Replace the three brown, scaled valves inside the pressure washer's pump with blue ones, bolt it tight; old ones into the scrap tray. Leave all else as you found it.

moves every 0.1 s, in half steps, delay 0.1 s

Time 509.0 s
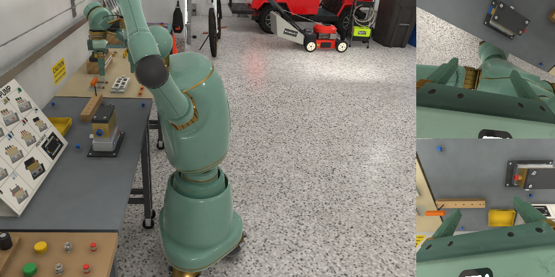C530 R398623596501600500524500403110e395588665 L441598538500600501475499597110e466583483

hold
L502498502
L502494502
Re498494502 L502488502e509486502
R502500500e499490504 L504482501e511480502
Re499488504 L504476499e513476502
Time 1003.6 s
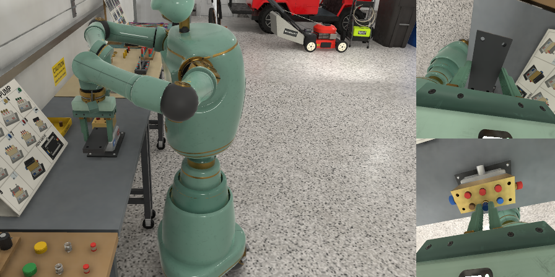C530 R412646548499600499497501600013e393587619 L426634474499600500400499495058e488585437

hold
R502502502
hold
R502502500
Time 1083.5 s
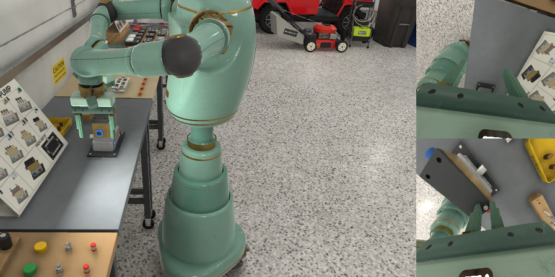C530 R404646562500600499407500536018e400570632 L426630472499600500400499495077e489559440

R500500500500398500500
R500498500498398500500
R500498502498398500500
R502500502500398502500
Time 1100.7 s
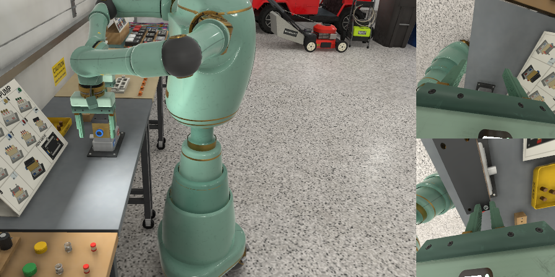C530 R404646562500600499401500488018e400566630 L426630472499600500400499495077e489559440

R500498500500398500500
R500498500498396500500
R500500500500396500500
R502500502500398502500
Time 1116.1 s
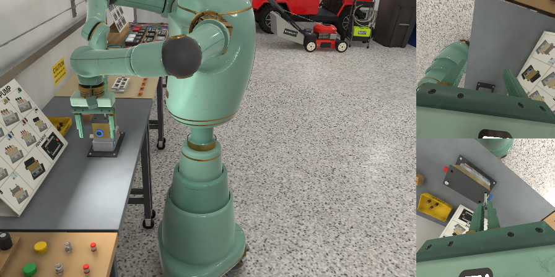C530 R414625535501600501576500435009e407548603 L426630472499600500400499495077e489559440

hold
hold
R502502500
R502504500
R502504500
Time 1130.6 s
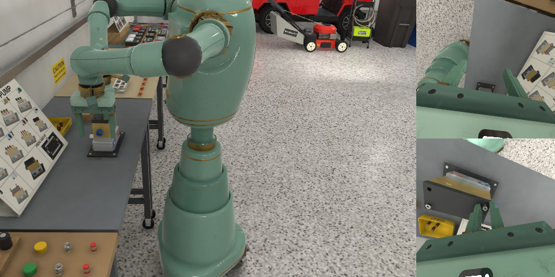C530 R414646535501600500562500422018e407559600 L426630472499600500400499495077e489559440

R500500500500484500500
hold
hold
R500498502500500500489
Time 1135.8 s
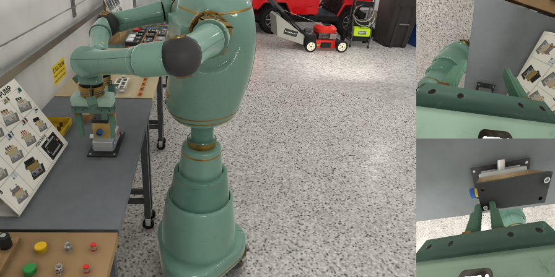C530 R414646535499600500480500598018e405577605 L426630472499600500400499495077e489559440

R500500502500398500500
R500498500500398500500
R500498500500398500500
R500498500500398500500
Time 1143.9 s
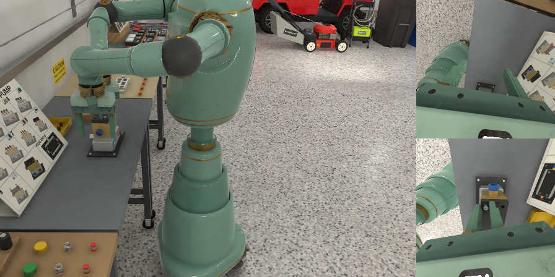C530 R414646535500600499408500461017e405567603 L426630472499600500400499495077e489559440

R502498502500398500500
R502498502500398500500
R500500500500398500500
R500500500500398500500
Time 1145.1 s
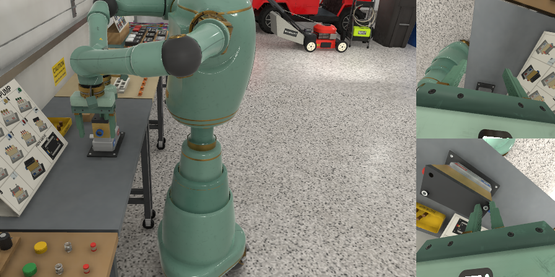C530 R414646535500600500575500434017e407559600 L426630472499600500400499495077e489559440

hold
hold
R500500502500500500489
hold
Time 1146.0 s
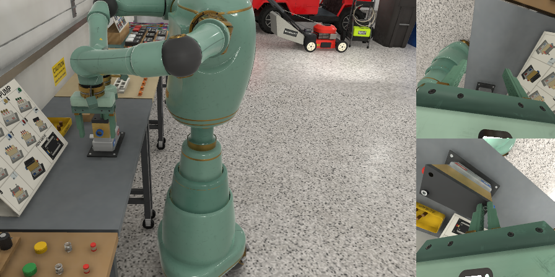C530 R414646535500600500574500432009e407560600 L426630472499600500400499495077e489559440

R500500502500584500500
R500500502500598498500
R500500502500602498500
R500500502500602500500
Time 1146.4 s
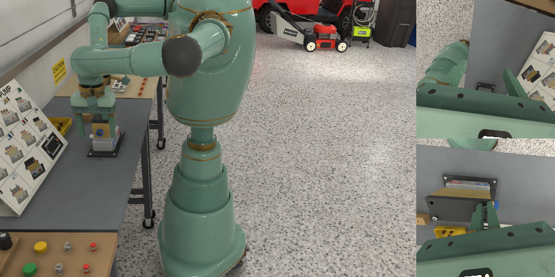C530 R414646535501600500524500403009e406561601 L426630472499600500400499495077e489559440

R500500502500604500500
R500500502500604500500
R500500502500602500500
R500500502500602500500
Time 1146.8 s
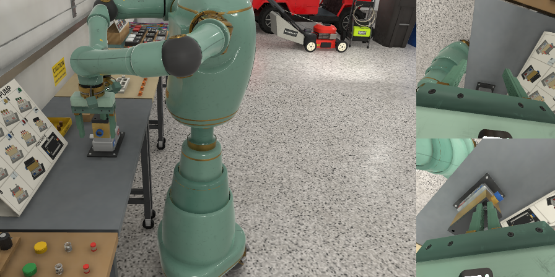C530 R414646535500600499448500415009e406564601 L426630472499600500400499495077e489559440

R500498502500602500500
R500498502500602500500
R500498502500604500500
R500498502500604500500e496524509
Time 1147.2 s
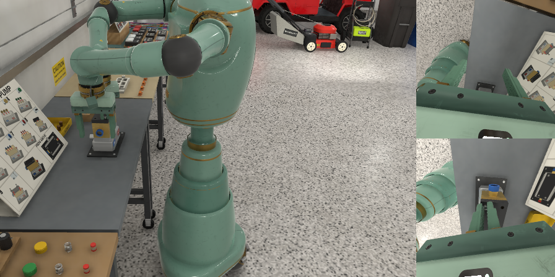C530 R414646535500600499403500476009e405567603 L426630472499600500400499495077e489559440

R500498502498602500500e496526511
R500498502500602500500
R500500502500602500500
R500498502500602500500
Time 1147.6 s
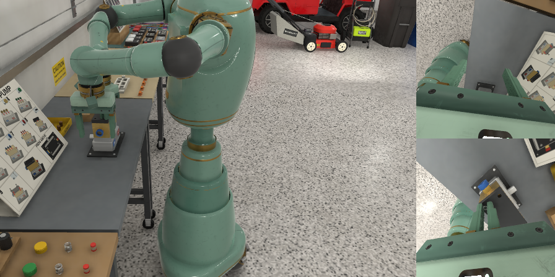C530 R414646535499600499415500552009e405572604 L426630472499600500400499495077e489559439

R500498502500602500500
R500498502500604500500
R500500502500604500500
R500500502500602500500
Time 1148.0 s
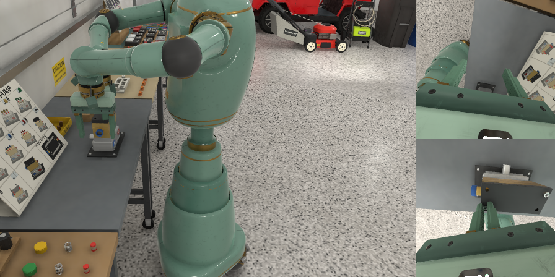C530 R414646535499600500476500597009e405576605 L426630472499600500400499495077e489559439

R500498502500602500500
R500498502500602500500
R500498502500602500500
R500498502498602500500e507534507
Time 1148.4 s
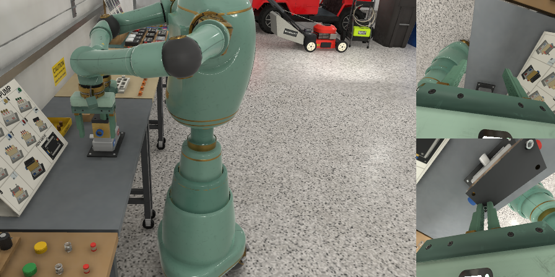C530 R414646535499600501552500586009e406581606 L426630472499600500400499495077e489559439

R500498502498602500500
R500500502500592498500
R500500502500570498500
R500500500500544500509
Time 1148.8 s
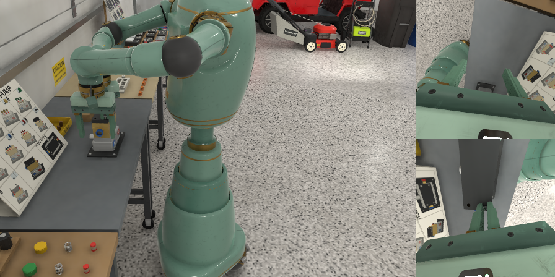C530 R414646535500600500596500527008e407588607 L426630472499600500400499495077e489559440

R500500500500518500500
hold
hold
R502500502500488500500
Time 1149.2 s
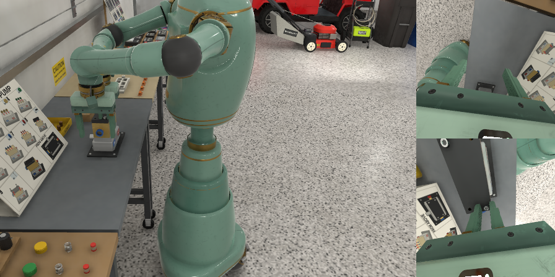C530 R413647535500600500600500507017e408589607 L426630472499600500400499495077e489559440

R502500502500468500500
R500498500500442500500
R500498500500416500500
R500500500500402500500
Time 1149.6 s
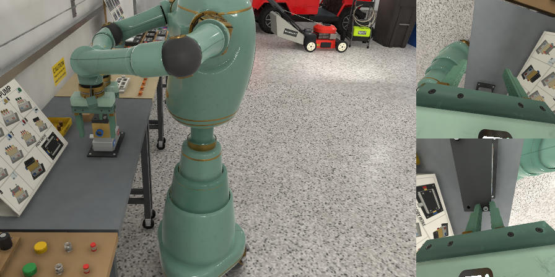C530 R414647535500600500595500531017e407587607 L426630472499600500400499495077e489559440

R500500500500398502500
R500498502500396500500
R502498502500396500500
R500498500500398500500
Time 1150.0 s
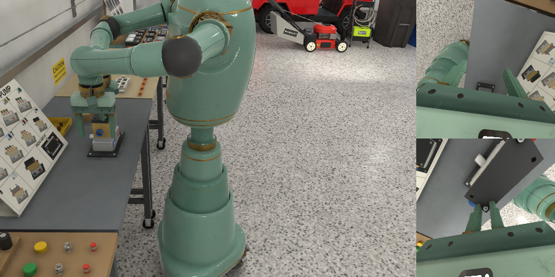C530 R414647535499600500546500589017e406581606 L426630472499600500400499495077e489559440

R500500500500398500500
R500500500500398500500
R502498502500398500500
R500498502500398500500
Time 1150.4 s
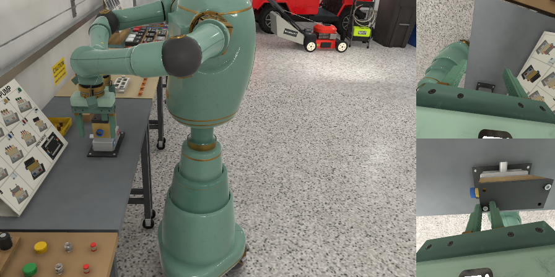C530 R414647535499600500470500596017e405575605 L426630472499600500400499495077e489559440

R500498500500398500500
R500498500500398500500
R502498500500396500500
R502500500500396500500e500488498
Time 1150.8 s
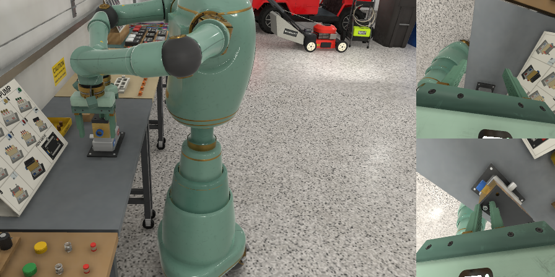C530 R414647535499600499412500547017e405570604 L426630472499600500400499495077e489559440

R500500502500398500500
R500498502500398500500
R500498500500398500500
R500500500500398500500
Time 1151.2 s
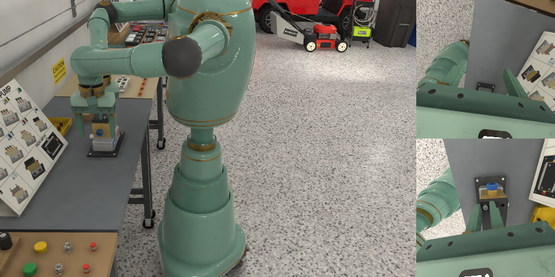C530 R414647535500600499404500470017e405567603 L426630472499600500400499495077e489559439

R502500500500398500500
R502498502500396500500
R500498500500396500500
R500498500500398500500
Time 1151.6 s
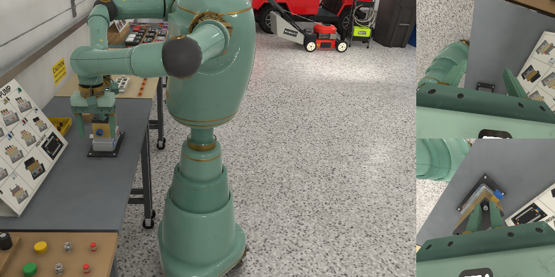C530 R414647535500600499453499411017e406563601 L426630472499600500400499495077e489559439

R500498500500398500500
R500498502500398500500
R500498502502398500500
R502500502500408502500
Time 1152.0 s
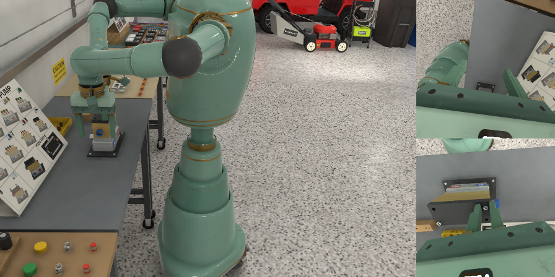C530 R414646535501600500529499404017e406560600 L426630472499600500400499495077e489559439

R502500500500430500500
R500500500500456500500
R500498500500482500500
R500498502500496500500
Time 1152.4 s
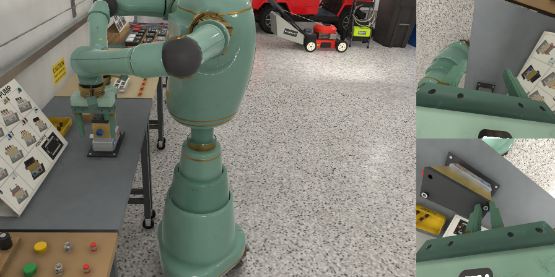C530 R414647535501600500575500433017e407559600 L426630472499600500400499495077e489559439

hold
hold
R502500500500500500489
hold
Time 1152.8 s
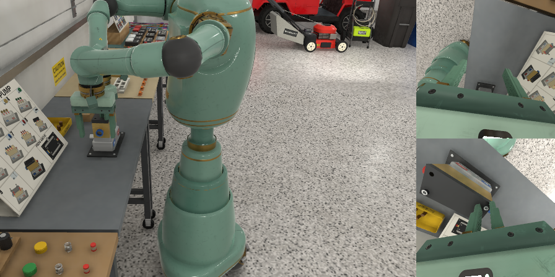C530 R414646535501600500576500435017e407559600 L426630472499600500400499495077e489559439

hold
hold
R500500500500510500500
R500500498500526500500
R500500500500546500500
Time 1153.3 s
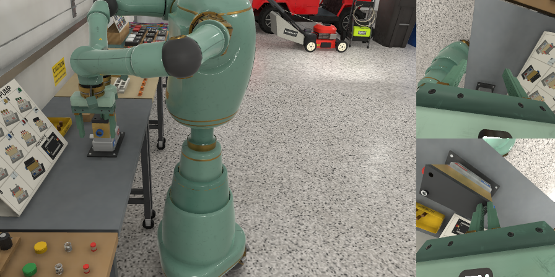C530 R414646535501600500574500433009e407559600 L426630472499600500400499495077e489559439

R500500500500566500500
R500500500500576500500
R500500500500578500500e497514505
R500500500500580500500e497516507
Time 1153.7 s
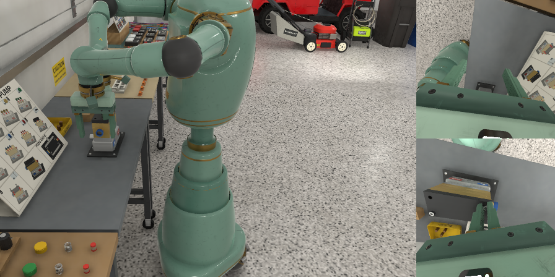C530 R414647535501600500537500407009e407560600 L426630472499600500400499495077e489559439

R500500500500580500500
R500500502498580500500
R500500502498580500500
R500500502500580500500
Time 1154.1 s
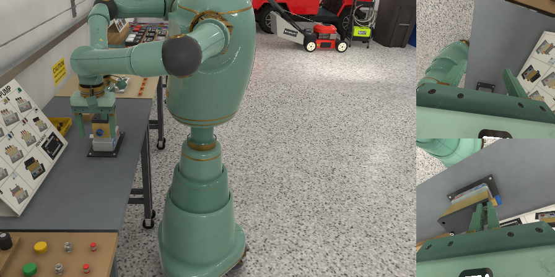C530 R414647535501600499477500403009e406563601 L427630472499600500400499495077e489559440

R500500502500580500500
R500500502500580500500
R500500502500580500500
R500500502500578500500
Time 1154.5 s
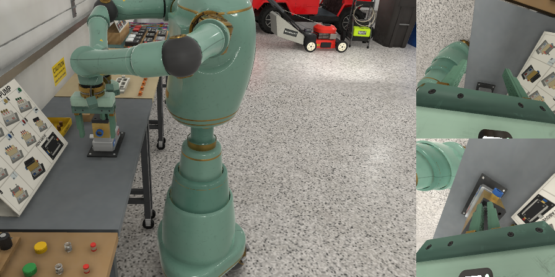C530 R414647535500600499425499434009e406565602 L427630472499600500400499495077e489559440

R500500502500578500500
R502500502500580500500
R502500502500580500500
R502500502500580498500
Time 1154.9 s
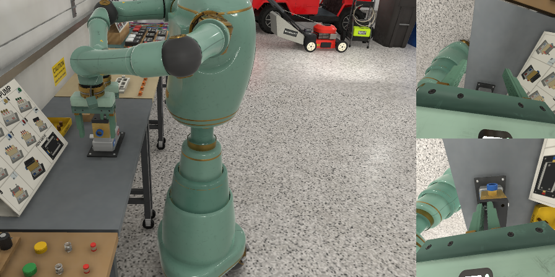C530 R414647535499600499401499489009e405567603 L426630472499600500400499495077e489559440

R502500502500580498500
R500500502500580500500
R500500502500580500500
R500500500500580500500e499522506
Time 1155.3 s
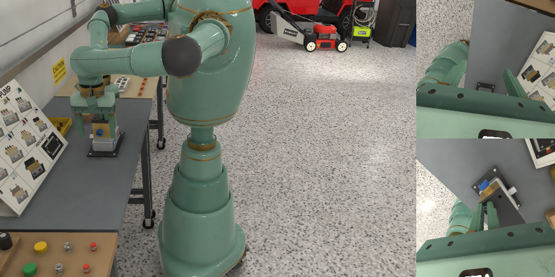C530 R414647535499600499412500548009e405570604 L426630472499600500400499495077e489559440

R502500500500578500500
R502500500500578500500
R502500502500580500500
R502500502500580500500
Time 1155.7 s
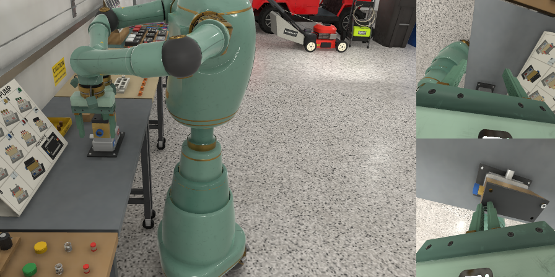C530 R414647535499600500455500589009e405574605 L426630472499600500400499495077e489559440

R502500502500580500500
R502500502500580500500
R502500502500578498500
R502500502498578498500
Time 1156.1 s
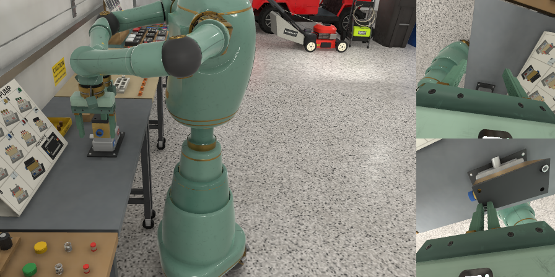C530 R414647535498600500515500599009e405578605 L426630472499600500400499495077e489559440

R502500502500580500500
R502500500500580500500
R502500500500580500500
R502500500500580500500
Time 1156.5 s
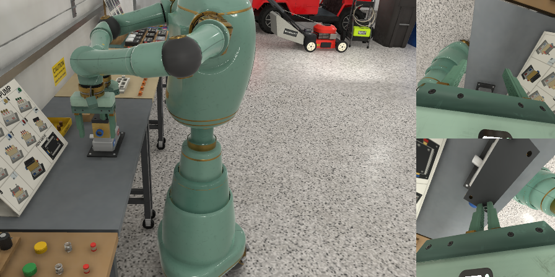C530 R414647535499600501569500572009e406582606 L426630472499600500400499495077e489559440

R502500502500578498500
R500500502498570498500e507528505
R500500502500554500500
R500500500500534500500
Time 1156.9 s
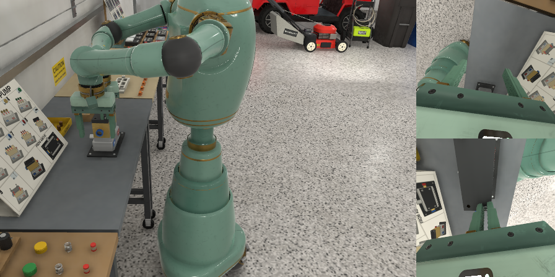C530 R414647535500600501597500523009e407587607 L426630472499600500400499495077e489559440

hold
hold
R500500500500500500500
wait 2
R500500502500500500509
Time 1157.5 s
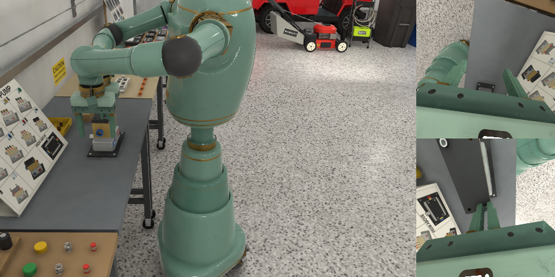C530 R414647535500600501600500507009e408589607 L426630472499600500400499495077e489559440

hold
hold
R502498500
R502498500500488500500
